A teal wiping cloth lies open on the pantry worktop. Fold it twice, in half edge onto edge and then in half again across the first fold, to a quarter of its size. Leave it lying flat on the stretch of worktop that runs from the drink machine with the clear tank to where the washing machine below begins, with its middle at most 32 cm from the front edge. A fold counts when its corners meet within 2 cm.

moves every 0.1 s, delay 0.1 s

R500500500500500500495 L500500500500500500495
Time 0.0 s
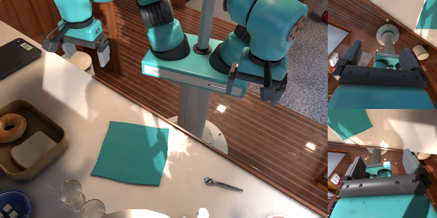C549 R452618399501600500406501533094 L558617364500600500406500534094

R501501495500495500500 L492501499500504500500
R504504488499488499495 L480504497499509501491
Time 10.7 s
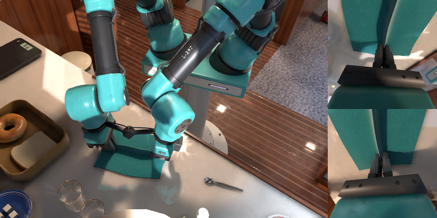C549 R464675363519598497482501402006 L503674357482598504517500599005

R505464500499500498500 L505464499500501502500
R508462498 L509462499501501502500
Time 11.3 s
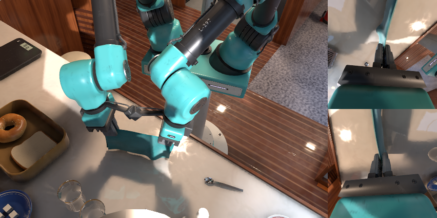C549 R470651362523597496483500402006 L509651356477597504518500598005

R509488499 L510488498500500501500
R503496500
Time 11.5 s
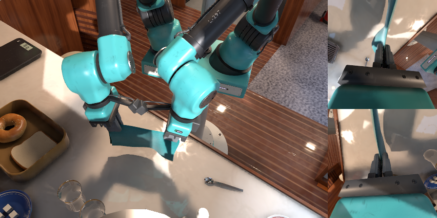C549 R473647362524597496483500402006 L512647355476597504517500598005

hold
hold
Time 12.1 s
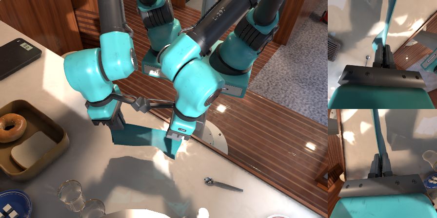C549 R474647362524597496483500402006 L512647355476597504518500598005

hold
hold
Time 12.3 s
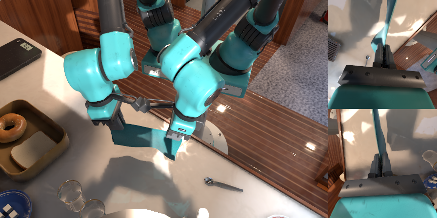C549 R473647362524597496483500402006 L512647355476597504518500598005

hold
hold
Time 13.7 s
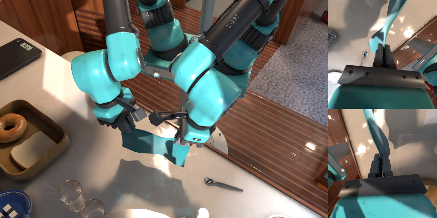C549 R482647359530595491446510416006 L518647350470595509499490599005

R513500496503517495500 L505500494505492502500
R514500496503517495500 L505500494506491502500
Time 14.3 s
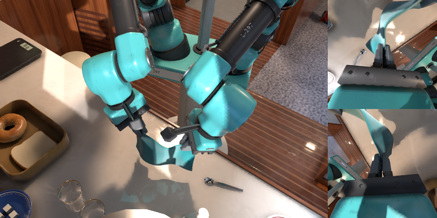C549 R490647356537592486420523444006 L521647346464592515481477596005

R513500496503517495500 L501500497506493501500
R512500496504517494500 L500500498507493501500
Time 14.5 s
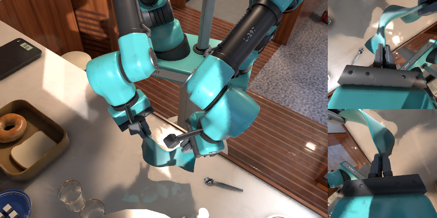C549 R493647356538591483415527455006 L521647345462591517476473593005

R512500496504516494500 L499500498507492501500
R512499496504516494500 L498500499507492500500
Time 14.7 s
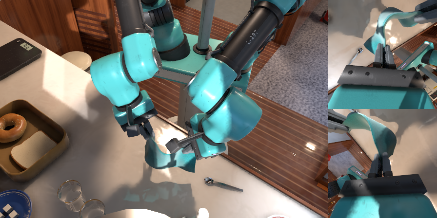C549 R496647355540590481411532467006 L521647345461590520471468590005

R511499496503516494500 L497500500507492500500
R510500495503517494500 L497500500507493500500
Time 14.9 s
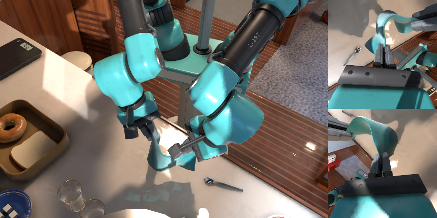C549 R499647354541589479410537479006 L521647345459589522466463586005

R510500495504517494500 L496499501508493500500
R509500496504516494500 L495500502508493500500
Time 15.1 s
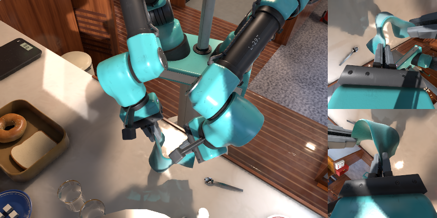C549 R501647353542587475409542492006 L520647345458588524461459582005

R508499496504516494500 L494500503508493500500
R508499496504515494500 L494500503507493499500
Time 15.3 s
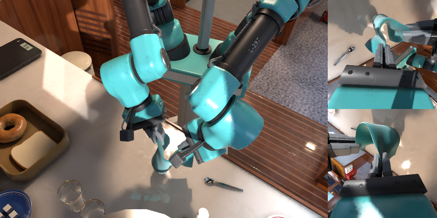C549 R503647352543586473411546504006 L519647345457586527457454578005

R505500498502509496500 L496500502505496499500
hold
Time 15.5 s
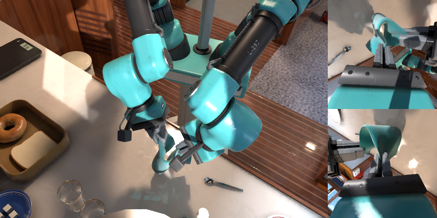C549 R504646351544585471414549515006 L518647346456585529453451573005

hold
hold
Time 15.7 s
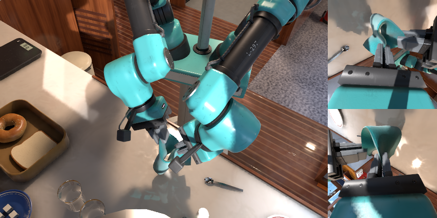C549 R504646351544585470415550515006 L517647346456585530453450573005

hold
hold
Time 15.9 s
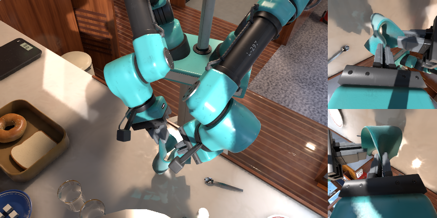C549 R504646351544585470415550515006 L517647346456585530453450573005

hold
hold
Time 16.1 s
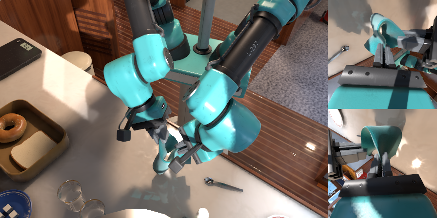C549 R504646351544585470415550515006 L517647346456585530453450573005

hold
hold
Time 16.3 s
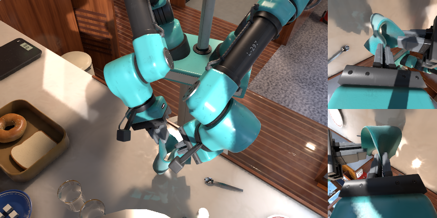C549 R504646351544585470414550515006 L517647346456585530453450573005

hold
hold
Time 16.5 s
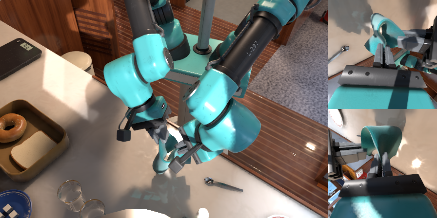C549 R504646351544585470414550515006 L517647346456585530453450573005

hold
hold
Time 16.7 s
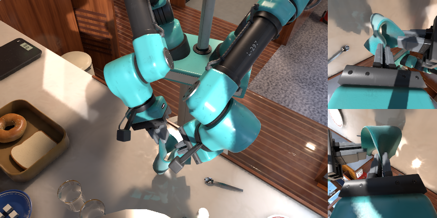C549 R504646351544585470414550515006 L517647346456585530453450573005

hold
hold
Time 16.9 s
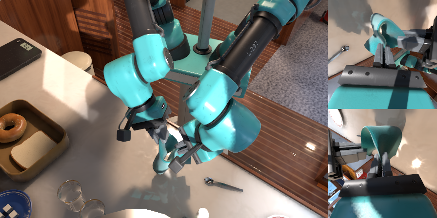C549 R504646351544585470414550515006 L517647346456585530453450573005

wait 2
R495510504499500495500 L494506506499496497500
R489519508498499490500 L487512512498493495500
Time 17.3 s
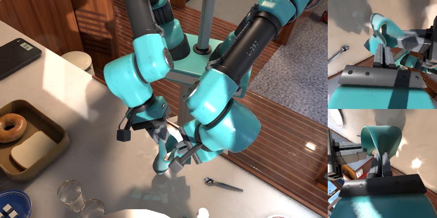C549 R504647351545584470415550515006 L517647346456585529452450572005

R483522511497498488500 L481514516497492493500
R482521513496498487500 L480513518497492492500
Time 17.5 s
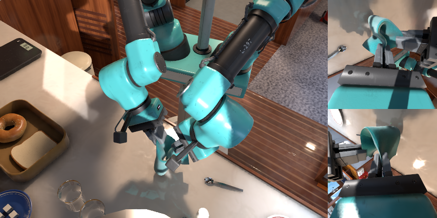C549 R501652353552580469419558513006 L514650349459587526446454570005

R480520515496498487500 L477512521497491492500
R481517514497498487500 L477510521497491492500
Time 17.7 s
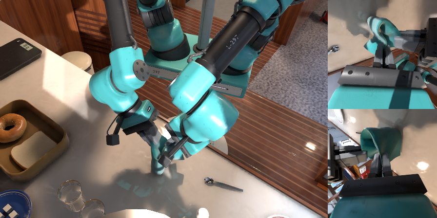C549 R497656356560573467425565510006 L509653353463590521439459568005

R480515514497498487500 L477508521497492492500
R480515514497498487500 L476507521497492492500
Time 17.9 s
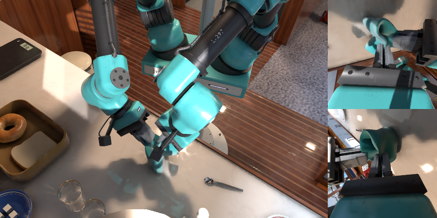C549 R493660359567567466431572507006 L504655358467593517432464564004

R483513513497498487500 L478506520497491492500
R485510510497498488500 L482504517497492493500
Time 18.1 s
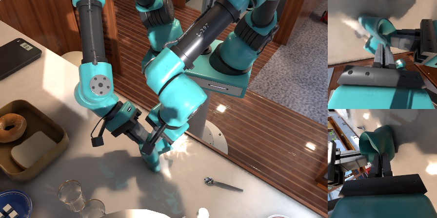C549 R489663362573559466438579504006 L499656362472595513426470561004

R491505506498499493500 L490502510
L496501503500498499500
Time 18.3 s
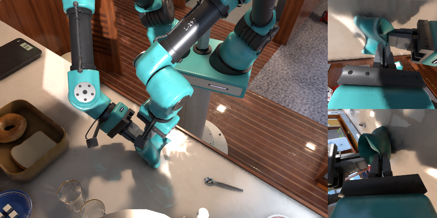C549 R485665364578552465445583502006 L495657365476597510422475558004

R501500500500499499500
hold
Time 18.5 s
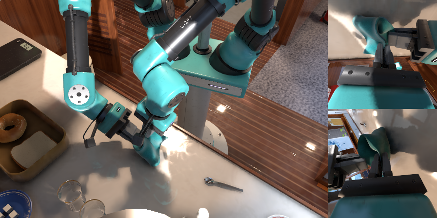C549 R485665364578552465445584501006 L495657366476597510422475557004

hold
hold
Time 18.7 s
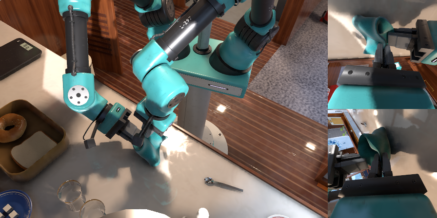C549 R485665364579551466446584501006 L495657366476597510422475557004

R492504499501500501500 L491502500
R484507499 L482505499500501499500
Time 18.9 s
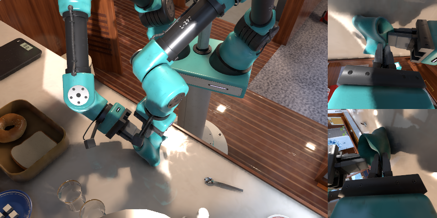C549 R484665364579552466445584501006 L494657366476596510422475557004

R481509498500500501500 L478508499
R483509498500500502500 L481507499
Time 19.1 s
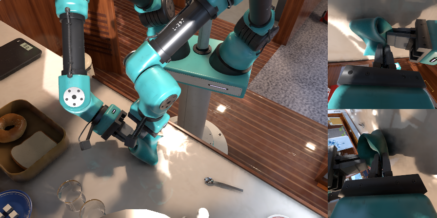C549 R480667364578552466445583501006 L489659365477597510422475557004

R490506499 L488505499
R497502500
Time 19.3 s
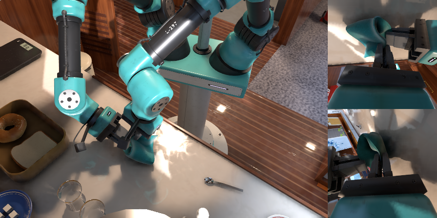C549 R477669364578553466444583502006 L486660365477597510422475557004

hold
hold
hold
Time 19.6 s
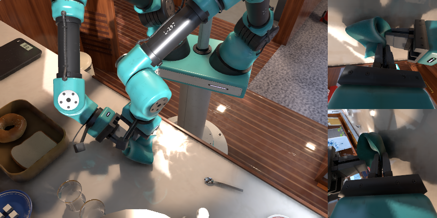C549 R477669364577554466444583502006 L486660365477597510422475557004

R496501502503502502500 L503500500
R492503504505503503500 L505500501500500500517
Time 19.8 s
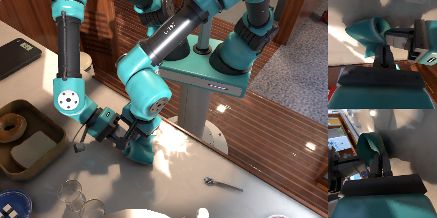C549 R477669364577555466443582504006 L486660365477597510422475557004

R494502503
hold
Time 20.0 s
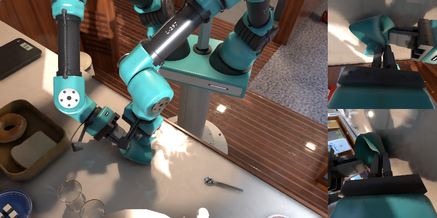C549 R475670365575557467442581507006 L487660365476597510422475557017

L500500500
L500499500
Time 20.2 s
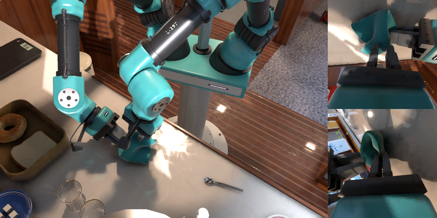C549 R475670365575557467442581507006 L487660365477597510422475557021

L502492499
L504484498
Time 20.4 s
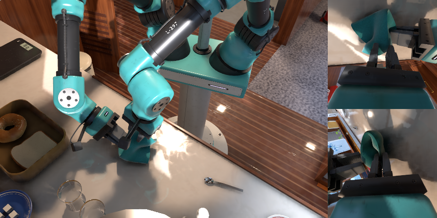C549 R475670365575557467442581507006 L487659365477597510422475557021

L506481497
L507481497
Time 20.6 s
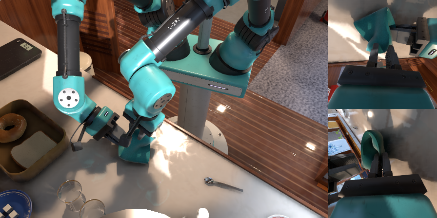C549 R475670365575557467442581507006 L488655365477597510422475557021

L508483497
L508485497
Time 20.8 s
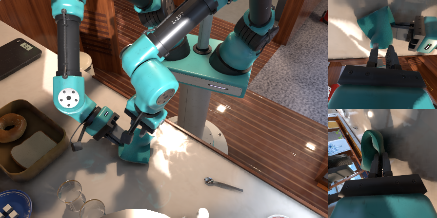C549 R475670365575557467442581507006 L490651364477597510422475557021

L505491497
hold
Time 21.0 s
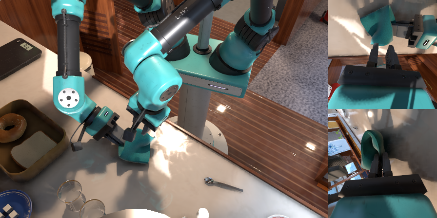C549 R475670365575557467442581507006 L491649363476597510422475557021

hold
hold
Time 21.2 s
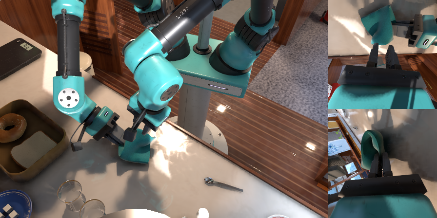C549 R475670365575557467442581507006 L491649363477597510422475557021

hold
R500500500500500500511
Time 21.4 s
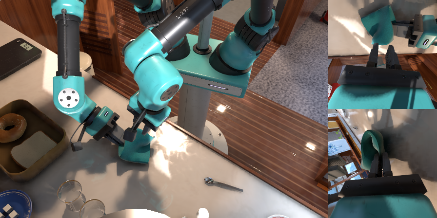C549 R475670365575557467442581507006 L491649363477597510422475557021

hold
hold
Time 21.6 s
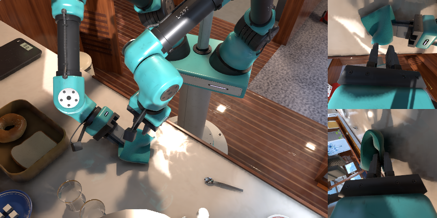C549 R475670365575557467442581507017 L491649363477597510422475557021

hold
hold
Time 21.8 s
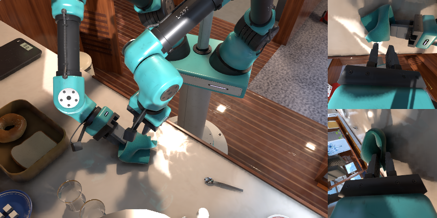C549 R475670365575557467442581507017 L491649363477597510422475557021

hold
hold
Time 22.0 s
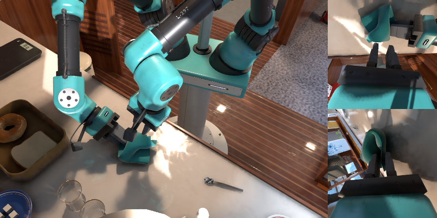C549 R475670365575557467442581507017 L491649363477597510422475557021

hold
hold
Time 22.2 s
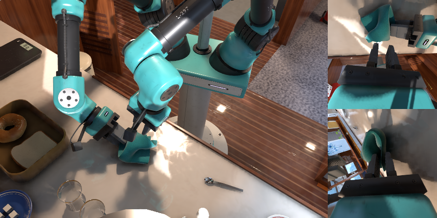C549 R475670365575557467442581507017 L491649363477597510422475557021

hold
hold
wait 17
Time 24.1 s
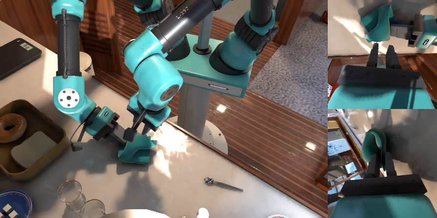C549 R475670365575557467442581507017 L491649363477597510422475557021

hold
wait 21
R499499500 L501501500500500500489
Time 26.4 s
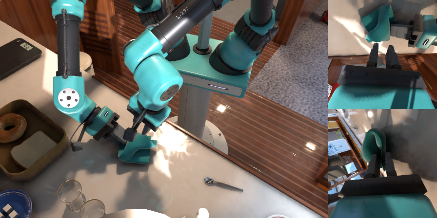C549 R475670365575557467442581507017 L491649363477597510422475557021

R491494504 L501507498500497499500
R482487508 L502514495500493498489
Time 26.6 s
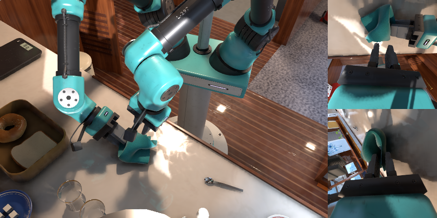C549 R474669365575557467442581507017 L492650363477597510421476556010

R477483510 L499519496500491497500
R477482510 L495520498500491497500
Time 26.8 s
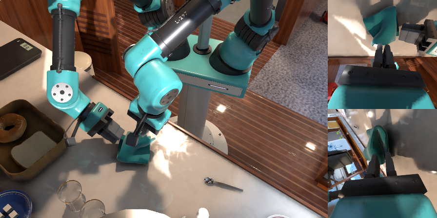C549 R469665368575557467442581507017 L492654362478597508417477550005

R476482511 L490521502500491497500
R476482511 L487522504500490497500
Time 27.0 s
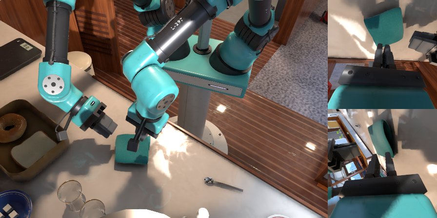C549 R463661370575557467442581507017 L490659362480598507413479545005

R482487508 L484523507500490497500
R490493503 L482524508500491497500
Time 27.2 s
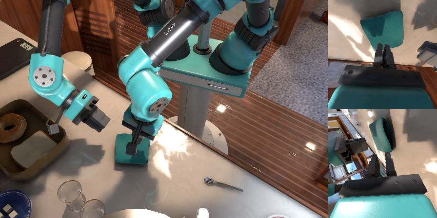C549 R459658372575557467442581507017 L486663363482598506409481538005

R497497501 L484522508499493497500
L487518506499494498500
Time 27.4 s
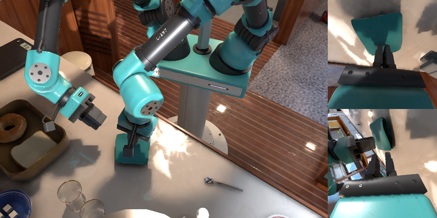C549 R458657372575557467442581507017 L483668365484599504407484533005

L492510504
L497504502500499500500
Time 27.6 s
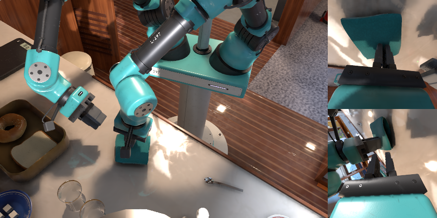C549 R458657372575557467442581507017 L481671366485599504406484530005

R500500500 L500500500
hold
R499500500500500501500 L500498500
